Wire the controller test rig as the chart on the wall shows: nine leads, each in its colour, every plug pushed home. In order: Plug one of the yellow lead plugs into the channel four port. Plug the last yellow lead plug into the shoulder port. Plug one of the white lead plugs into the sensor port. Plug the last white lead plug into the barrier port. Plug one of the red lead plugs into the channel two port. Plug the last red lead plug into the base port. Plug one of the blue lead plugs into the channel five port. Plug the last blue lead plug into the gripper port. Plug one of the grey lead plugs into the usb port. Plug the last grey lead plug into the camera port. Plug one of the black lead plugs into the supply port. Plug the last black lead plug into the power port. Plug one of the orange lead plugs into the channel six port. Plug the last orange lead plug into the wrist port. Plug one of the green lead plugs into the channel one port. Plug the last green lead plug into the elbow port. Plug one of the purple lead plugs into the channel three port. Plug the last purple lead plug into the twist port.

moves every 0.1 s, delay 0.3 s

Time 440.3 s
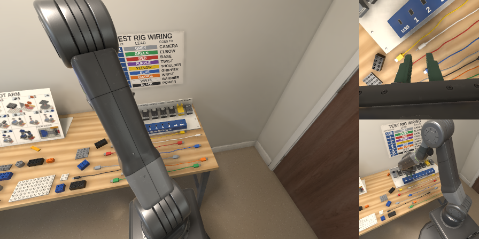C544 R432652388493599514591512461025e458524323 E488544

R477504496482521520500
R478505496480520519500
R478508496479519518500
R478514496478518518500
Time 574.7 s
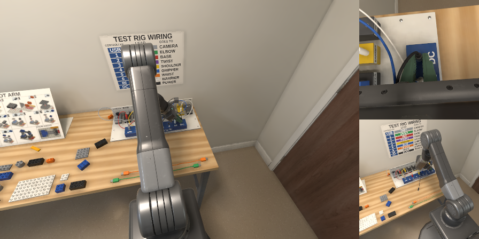C544 R503679425561578513519501402011e470557368 E488544

hold
hold
hold
hold
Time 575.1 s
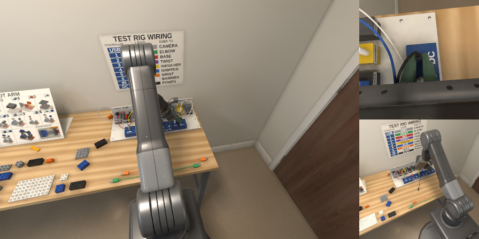C544 R503679424562578513520501402011e469557367 E488544

R500500497499500500514
R500500497499500500509
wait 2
R500500498
hold
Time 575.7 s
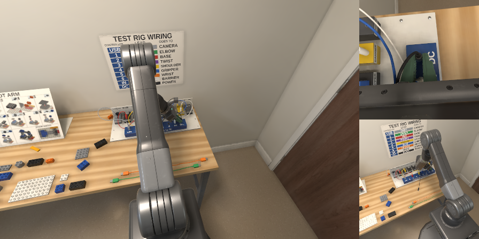C545 R503679424561578513520500402011e469557367 E488544

hold
hold
R500486499
R499470499
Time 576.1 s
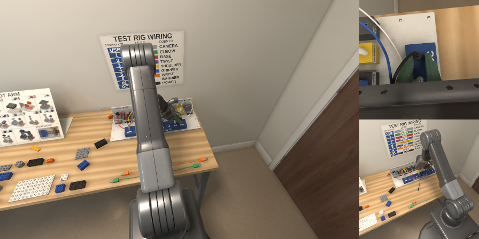C544 R503679424561578512520500402020e469557367 E488544

R499453499
R498444498499499500500
R490446492492495502500
R481456484483491504500
R472476476476486505500
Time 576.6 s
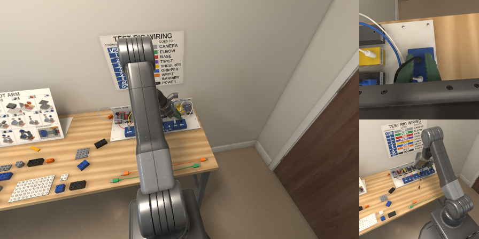C544 R503665423561578512520500402020e470545358 E488544

R466494471472483507500
R463503468471481510500
R463505468471481512500
R462506467471481513500
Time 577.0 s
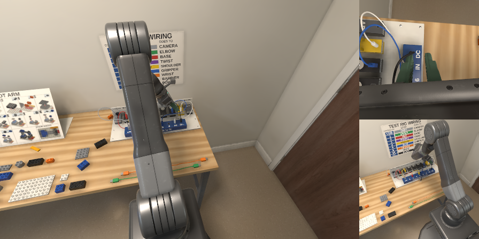C544 R494650416555584500536476410020e467538350 E488544

R461507467472481514500
R462508469473480516500
R464508471474480517500
R464507470475481519500
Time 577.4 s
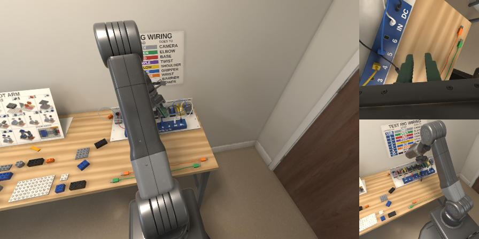C544 R477652403543588478565453440020e462539348 E488544

R463505468476482520500
R464504469477482521500
R466507470478482523500
R467515470479483524500
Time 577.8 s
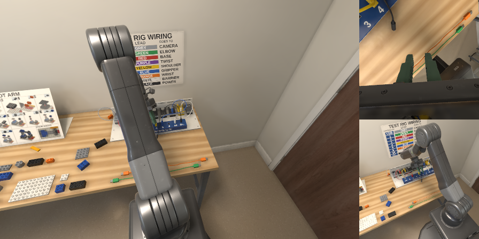C544 R462655390530585456589458480020e457542350 E488544

R469522472481485523500
R479526481487491515500
R491525491494497507500
R499515497
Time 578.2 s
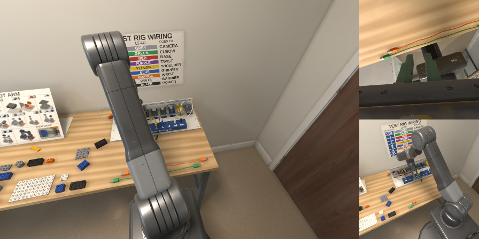C544 R448658379519577440598484510020e452546352 E488544

R502505498500500500500
hold
hold
R500497502507500502500
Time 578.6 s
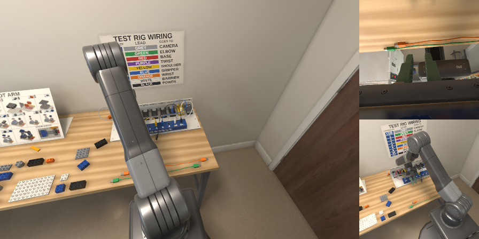C544 R443667374513572432598500520020e448553356 E488544

R500493503514500503500
R500489503521500504500
R500488505525500505500
R500487505528500506500
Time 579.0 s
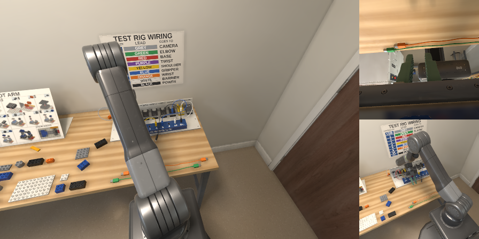C545 R443667375513577437598500520020e450548352 E488544

R500488504527500506500
R500490503521500504500
R500493503514500503500
R500496502507500501500
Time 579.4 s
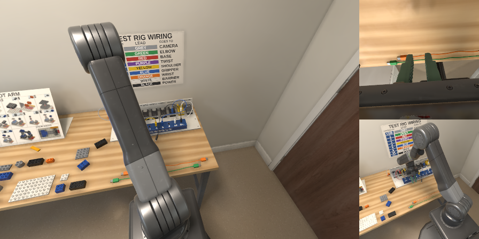C544 R442662377506595469598500520020e455533337 E488544

R501498500503500500500
hold
hold
R510503506498507501505
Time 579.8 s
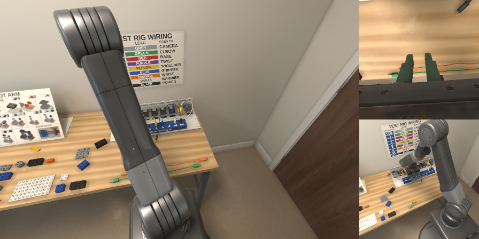C544 R442660378503599486598500520020e457529331 E488544

R520507513496515501500
R532510520494522501500
R538512523492527501500
R538518524492526501497
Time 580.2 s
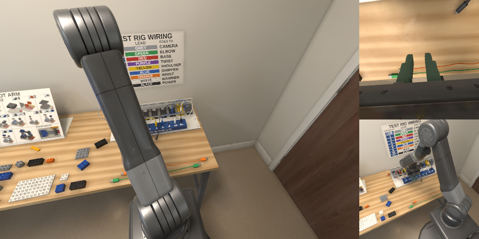C544 R444660379502599486599500516020e458529333 E488544

R534524523493522500500
R525530519496514500500
R517532514498507500500
R509526509499503500500
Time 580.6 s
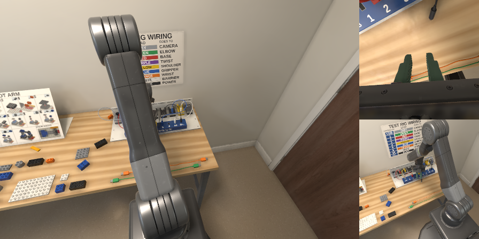C544 R458666389493597476598502480025e466536346 E488544

R504516505
R501507502
hold
hold
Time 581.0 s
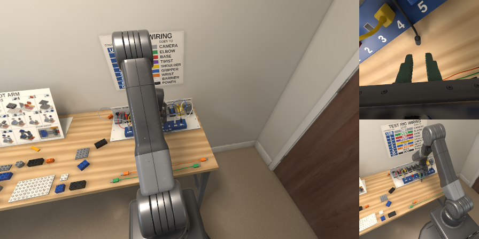C544 R466679395490595472594500466022e469546358 E488544

hold
R500506499
R499512500500501499500
R499513500
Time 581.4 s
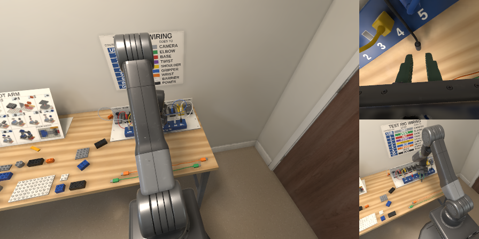C544 R466681396490596473594500466022e469548360 E488544

R500511500
R500509499
R500506500
R500503499
